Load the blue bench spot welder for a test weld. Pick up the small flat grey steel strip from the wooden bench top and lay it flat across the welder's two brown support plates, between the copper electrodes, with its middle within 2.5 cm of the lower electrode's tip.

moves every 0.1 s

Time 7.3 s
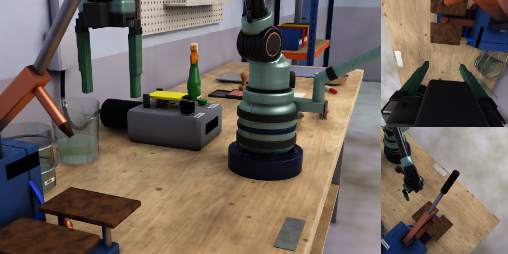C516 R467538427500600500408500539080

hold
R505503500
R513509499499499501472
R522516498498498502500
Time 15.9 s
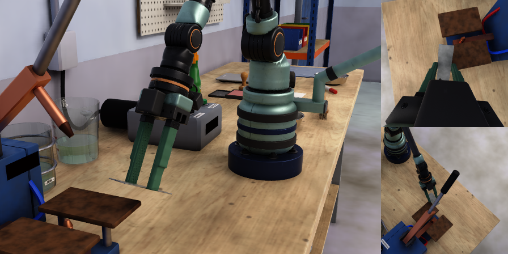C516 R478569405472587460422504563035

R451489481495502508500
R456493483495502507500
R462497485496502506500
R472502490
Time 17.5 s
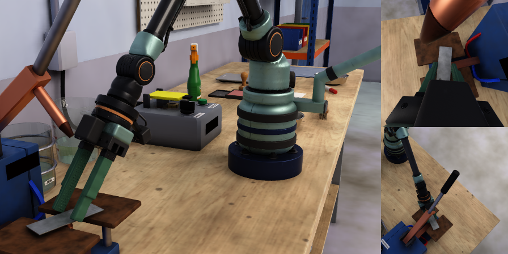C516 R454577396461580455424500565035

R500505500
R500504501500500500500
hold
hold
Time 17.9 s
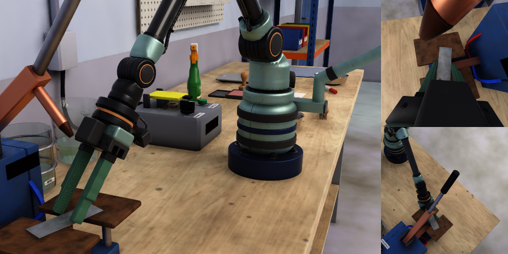C516 R454577396460579454424500565035

R500500500500500500500
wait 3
R500500500500500500516
hold
hold
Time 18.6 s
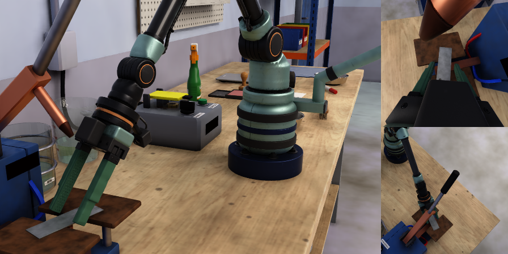C516 R454577396460579454424500565051

hold
R500499501
R502497502
R505493506501500499521
R511485512
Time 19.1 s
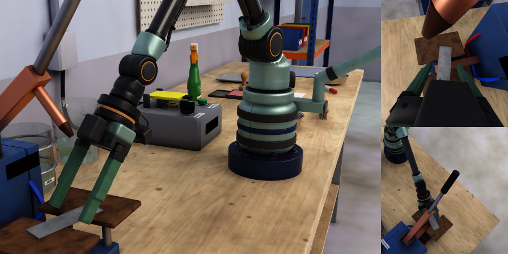C516 R455576397461580454424500565072

R516479518500500500500
R519476522
R519478523
R516483519
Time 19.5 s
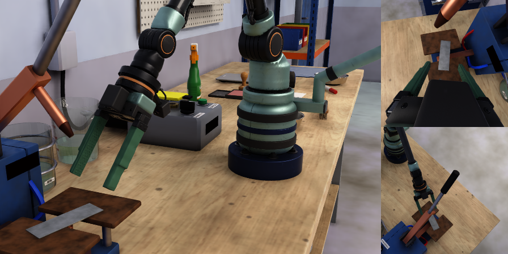C516 R463566406460579454424500565072

R511490513
R506496506
hold
R500500500
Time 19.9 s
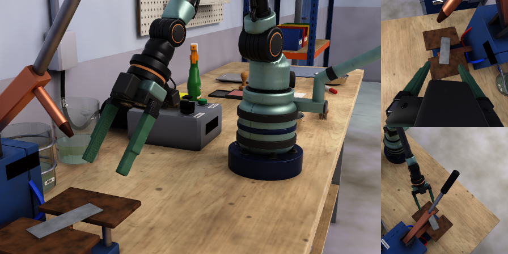C516 R466563410461580454424500565072

hold
hold
hold
hold
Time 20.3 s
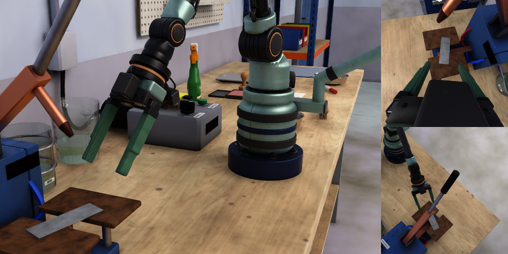C516 R466563410461580454424500565072

hold
hold
hold
hold
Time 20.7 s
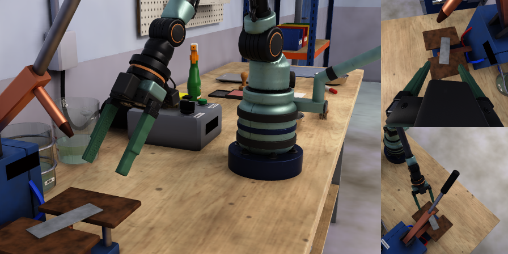C516 R466563410461580454424500565072

done
